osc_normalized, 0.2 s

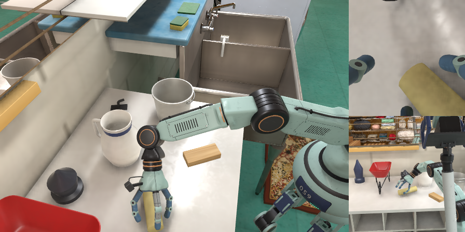R 667 -160 62, 34 63 -70, -11 -71 -70, 86, tips 0 -51 147, 44 26 146, -44 26 146. Camera 783 177 832, -36 -63 -69, -86 51 -1

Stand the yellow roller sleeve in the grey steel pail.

[0.010, 0.007, -0.064, 0.000, 0.000, 0.000, -0.22, 0.000, 0.000, 0.000, 0.000, 0.000, 0.000, 0.000, 0.000, 0.000]
